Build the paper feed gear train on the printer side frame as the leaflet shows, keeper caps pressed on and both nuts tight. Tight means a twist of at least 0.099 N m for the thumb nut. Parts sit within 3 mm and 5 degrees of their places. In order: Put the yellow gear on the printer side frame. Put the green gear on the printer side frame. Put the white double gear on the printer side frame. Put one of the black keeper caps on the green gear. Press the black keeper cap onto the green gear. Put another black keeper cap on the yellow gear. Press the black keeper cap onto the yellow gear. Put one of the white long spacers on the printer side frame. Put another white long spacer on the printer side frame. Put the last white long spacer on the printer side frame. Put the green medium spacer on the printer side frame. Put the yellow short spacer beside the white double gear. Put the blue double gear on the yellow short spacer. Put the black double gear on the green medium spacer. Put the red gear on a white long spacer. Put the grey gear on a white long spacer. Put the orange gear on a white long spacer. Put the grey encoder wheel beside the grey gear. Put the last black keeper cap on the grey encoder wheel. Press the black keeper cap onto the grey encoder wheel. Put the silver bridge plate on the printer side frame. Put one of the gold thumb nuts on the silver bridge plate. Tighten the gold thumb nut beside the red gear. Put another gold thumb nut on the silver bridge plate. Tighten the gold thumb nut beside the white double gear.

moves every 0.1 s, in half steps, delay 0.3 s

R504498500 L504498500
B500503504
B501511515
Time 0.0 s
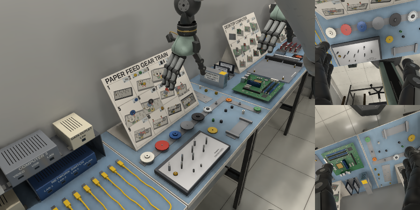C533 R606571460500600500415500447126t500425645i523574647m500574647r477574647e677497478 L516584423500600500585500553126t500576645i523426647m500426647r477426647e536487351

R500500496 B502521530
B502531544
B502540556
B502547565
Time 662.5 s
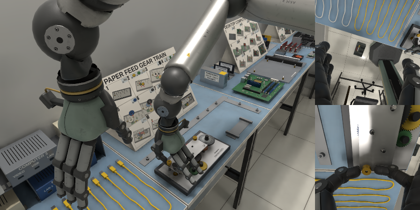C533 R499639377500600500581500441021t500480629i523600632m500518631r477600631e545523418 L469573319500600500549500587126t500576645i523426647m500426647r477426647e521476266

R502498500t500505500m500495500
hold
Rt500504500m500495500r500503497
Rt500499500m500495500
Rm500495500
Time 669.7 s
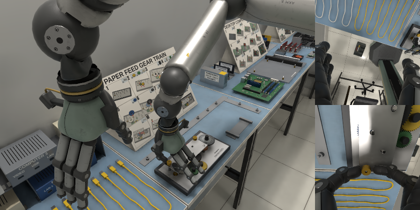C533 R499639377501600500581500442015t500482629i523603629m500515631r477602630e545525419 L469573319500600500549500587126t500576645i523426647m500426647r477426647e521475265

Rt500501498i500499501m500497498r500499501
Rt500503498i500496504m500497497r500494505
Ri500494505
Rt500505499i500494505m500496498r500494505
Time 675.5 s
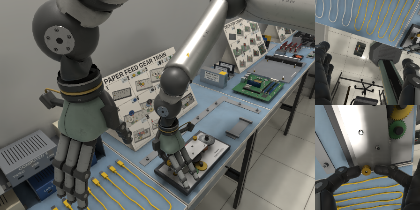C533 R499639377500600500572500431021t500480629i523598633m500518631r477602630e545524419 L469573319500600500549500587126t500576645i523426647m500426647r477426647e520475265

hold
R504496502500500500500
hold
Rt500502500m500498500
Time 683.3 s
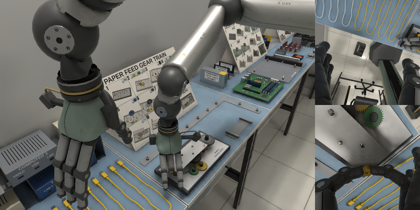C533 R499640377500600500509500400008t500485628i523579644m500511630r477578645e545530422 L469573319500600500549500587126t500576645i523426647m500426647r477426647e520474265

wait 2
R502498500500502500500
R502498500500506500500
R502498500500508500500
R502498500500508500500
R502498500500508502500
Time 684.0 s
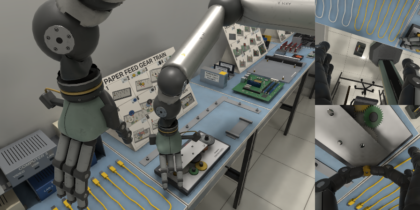C533 R499640377501600500508500400008t500485628i523578645m500511630r477578645e545530422 L469573319500600500549500587126t500576645i523426647m500426647r477426647e520474265

R502498500500508502500
R502498500500508500500
R502498500500508500500
R502498500500508500500
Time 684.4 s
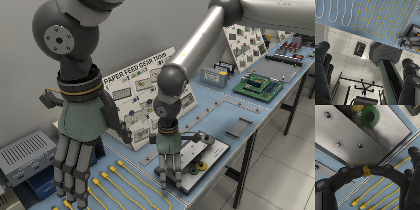C533 R499640377500600500502500400008t500485628i523578645m500511630r477578645e545530423 L469573319500600500549500587126t500576645i523426647m500426647r477426647e520474265

R502498500500508500500
R502498500500508500500
R502498500500508500500
R502498500500508500500
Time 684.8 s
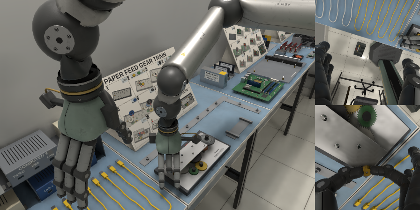C533 R499640377500600500496500400008t500485628i523578645m500511630r477578645e545531423 L469573319500600500549500587126t500576645i523426647m500426647r477426647e520474265

R502498500500508500500
R502498500500508500500
R502498500500508500500
R502498500500508500500
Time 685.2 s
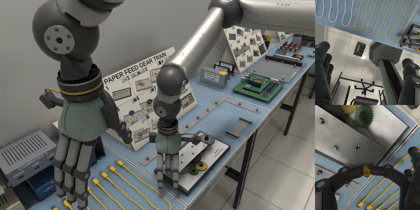C533 R499640377500600499490499401008t500485628i523578645m500511630r477578645e545532423 L469573319500600500549500587126t500576645i523426647m500426647r477426647e520474265

R502498500500508500500
R502498500500508500500
R502498500500508500500
R502498500500508500500
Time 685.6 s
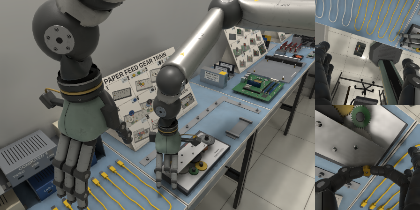C533 R499640377500600499484499401008t500485628i523578645m500511630r477578645e545532424 L469573319500600500549500587126t500576645i523426647m500426647r477426647e520474265

R502498502502508502500
R502498502502508502500
R502498502500508500500
R502498500500508500500
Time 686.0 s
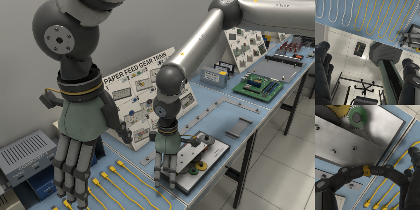C533 R499640377500600499478499402008t500485628i523578645m500511630r477578645e545533424 L469573319500600500549500587126t500576645i523426647m500426647r477426647e520474265

R502498500500508500500
R502498500500508500500
R502498500500508500500
R502498500500508500500
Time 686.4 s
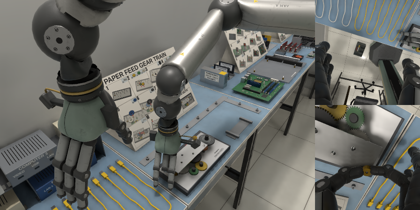C533 R499640377500600500472500404008t500485628i523578645m500511630r477578645e545534424 L469573319500600500549500587126t500576645i523426647m500426647r477426647e520474265

R502498500500508500500
R502498500500508500500
R502498500500508500500
R502498500500508500500
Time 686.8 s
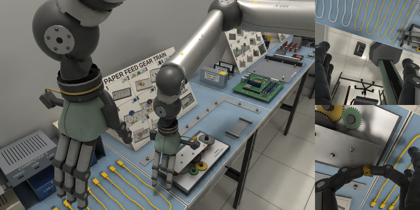C533 R499640377500600500467500406008t500485628i523578645m500511630r477578645e545534424 L469573319500600500549500587126t500576645i523426647m500426647r477426647e520474265

R502498500500508500500
R502498500500508500500
R502498500500508500500
R502498500500508500500
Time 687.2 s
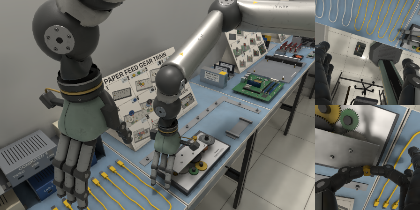C533 R499640376500600500460500408008t500485628i523578645m500511630r477578645e545535425 L469573319500600500549500587126t500576645i523426647m500426647r477426647e520474265

R502498500500508500500
R502498500500508500500
R502498500500508500500
hold
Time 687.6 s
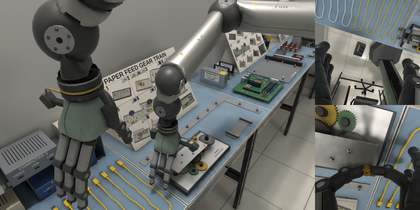C533 R499640376500600500456500410008t500485628i523578645m500511630r477578645e545535425 L469573319500600500549500587126t500576645i523426647m500426647r477426647e520474265

hold
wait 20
R502498500500502500500
R502498500500504500500
R502498500500506500500
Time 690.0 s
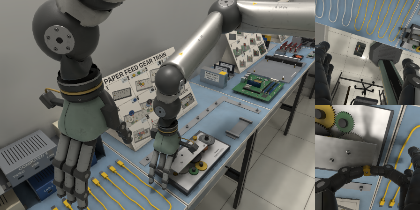C533 R499640376500600499452500412008t500485628i523578645m500511630r477578645e545536425 L469573319500600500549500587126t500576645i523426647m500426647r477426647e520474265

R502498500500508500500
R502498500500508500500
R502498500500508500500
R504498502500508500500
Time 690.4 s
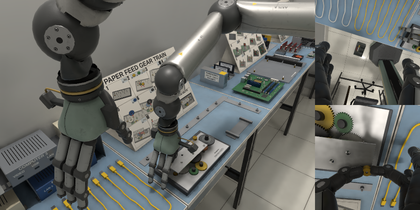C533 R499640376500600499449500414008t500485628i523578645m500511630r477578645e545536425 L469573319500600500549500587126t500576645i523426647m500426647r477426647e520474265

R504498502502508500500
R502498502502508500500
R502498500500508500500e498496496
R502498502500508500500
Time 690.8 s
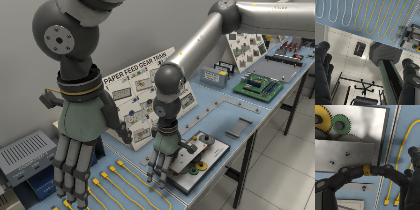C533 R499640377500600500444500417008t500485628i523578645m500511630r477578645e545537425 L469573319500600500549500587126t500576645i523426647m500426647r477426647e520474265

R502498502500508500500
R502498500500508500500
R502498500500508500500
R502498500500508500500
